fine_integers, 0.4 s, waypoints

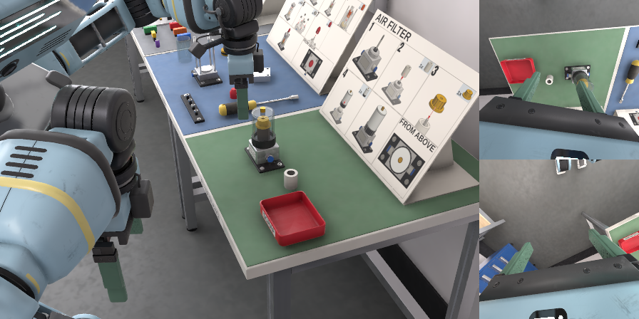R 380 -207 263, 0 0 -100, 0 100 0, 110. L 522 288 206, 0 0 -100, -4 100 0, 72. Base. Camera 558 -724 774, -4 82 -57, 100 2 -5
37956,-20663,26350,1,31413,12,11000,52177,28797,20583,596,-31409,-29,7200,0,0,0

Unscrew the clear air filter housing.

37962,-20656,26339,2,31416,3,11000,56048,38529,17040,898,-31411,-128,7200,6,2,4
